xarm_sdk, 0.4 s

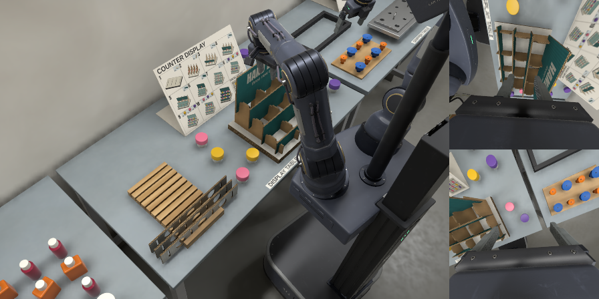R 435 -336 328, 20 -3 -98, -15 -99 0, 110. L 418 108 329, 5 -23 -97, 98 18 0, 43. Base. Camera -310 854 1183, 50 -38 -78, -61 -79 0
right.set_servo_cartesian([434.6, -336.5, 328.5, -179.9, -11.5, -8.4])
right.set_gripper_position(850)
left.set_servo_cartesian([418.2, 107.7, 329.2, 179.8, 13.6, 100.4])
left.set_gripper_position(334)
base.move(0.0, 0.0, 0.0)

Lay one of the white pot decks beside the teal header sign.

right.set_servo_cartesian([434.4, -336.4, 328.7, -179.9, -11.5, -8.4])
left.set_servo_cartesian([345.9, 183.6, 323.4, 180.0, 12.5, 101.8])
left.set_gripper_position(697)
base.move(0.0, 0.1, 0.0)
